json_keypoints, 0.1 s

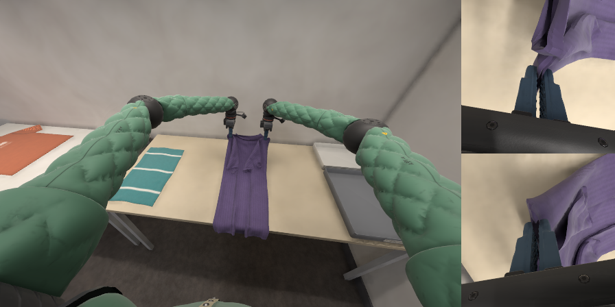R 1006 -105 233, -12 0 -99, -99 -1 12, 5. L 1004 125 234, -11 0 -99, -99 1 11, 6. Base. Camera 156 11 824, 74 10 -66, 13 -99 0
{"right": {"points": [1020.5, -104.4, 351.8, 1018.4, -104.8, 231.2, 993.8, -105.1, 234.2]}, "left": {"points": [1016.8, 125.7, 353.5, 990.8, 125.2, 235.7, 1016.4, 125.0, 232.8]}, "base": [0.0, 0.0, 0.000]}

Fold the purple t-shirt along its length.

{"right": {"points": [1020.8, -104.3, 351.9, 1018.4, -104.7, 231.3, 994.2, -105.0, 234.2]}, "left": {"points": [1017.0, 125.7, 353.6, 990.3, 125.2, 235.8, 1017.3, 125.0, 232.8]}, "base": [0.0, -0.1, 0.000]}
